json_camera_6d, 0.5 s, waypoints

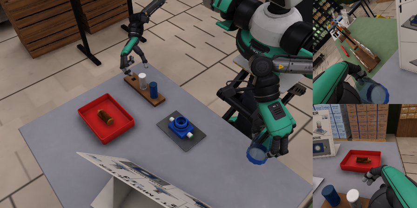R -81 -150 1092, 41 89 20, -82 45 -36, 64, tips 15 7 124, 24 86 126, 6 86 125, -10 40 66, -22 39 59. L 291 109 688, 5 67 74, -42 -66 62, 47, tips 15 -13 124, 24 -75 125, 7 -74 125, -10 -43 56, -22 -42 50. Base. Camera 809, -5 -67 -74
{"right": {"position": [-0.081, -0.150, 1.092], "rotation": [0.409, 0.019, -0.912, -0.818, 0.452, -0.357], "gripper": 0.064, "thumb": [0.015, 0.007, 0.124], "index": [0.024, 0.086, 0.126], "middle": [0.006, 0.086, 0.125], "ring": [-0.010, 0.040, 0.066], "little": [-0.022, 0.039, 0.059]}, "left": {"position": [0.291, 0.109, 0.688], "rotation": [-0.904, 0.347, -0.251, -0.425, -0.657, 0.623], "gripper": 0.047, "thumb": [0.015, -0.013, 0.124], "index": [0.024, -0.075, 0.125], "middle": [0.007, -0.074, 0.125], "ring": [-0.010, -0.043, 0.056], "little": [-0.022, -0.042, 0.050]}, "base": [0.000, 0.000, 0.000]}

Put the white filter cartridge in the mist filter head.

{"right": {"position": [-0.064, -0.113, 1.099], "rotation": [0.409, 0.020, -0.912, -0.818, 0.452, -0.357], "gripper": 0.065, "thumb": [0.015, 0.007, 0.124], "index": [0.024, 0.086, 0.126], "middle": [0.006, 0.087, 0.125], "ring": [-0.010, 0.040, 0.066], "little": [-0.022, 0.039, 0.059]}, "left": {"position": [0.291, 0.109, 0.688], "rotation": [-0.904, 0.347, -0.251, -0.425, -0.657, 0.623], "gripper": 0.032, "thumb": [0.020, -0.059, 0.108], "index": [0.021, -0.051, 0.119], "middle": [0.006, -0.052, 0.117], "ring": [-0.010, -0.043, 0.056], "little": [-0.022, -0.042, 0.050]}, "base": [0.000, 0.000, 0.000]}
